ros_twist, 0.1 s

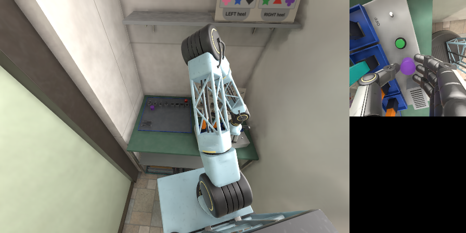R 400 -310 124, -1 -5 -100, -90 44 -1, 40, tips 0 -32 176, 30 24 177, 0 32 179, -30 25 177. Base. Camera 15 186 952, 62 -14 -77, -22 -98 0

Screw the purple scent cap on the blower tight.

twist: {linear: {x: 0.005, y: -0.002, z: 0.006}, angular: {x: -0.01, y: 0.00, z: 1.44}}
gripper: {position: 0.049}
thumb: {thumb_x: 0.000, thumb_y: -0.037, thumb_z: 0.005}
index: {index_x: 0.000, index_y: 0.046, index_z: 0.005}
middle: {middle_x: 0.000, middle_y: 0.023, middle_z: 0.000}
ring: {ring_x: 0.000, ring_y: 0.040, ring_z: 0.005}
cmd_vel: {linear: {x: 0.000, y: 0.000}, angular: {z: 0.00}}
